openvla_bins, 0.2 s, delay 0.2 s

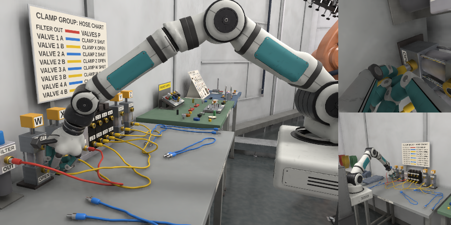R -343 171 763, -48 82 31, -3 -37 93, 13, tips 0 -5 144, -20 6 93, 15 21 146, -10 8 147, 12 4 125. Base. Camera 393, 1 -98 -22

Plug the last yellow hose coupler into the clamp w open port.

130 129 128 128 128 128 26 128 128 128 128 128 128 128 128 128 128 128 128 128 128 128 128 128 128
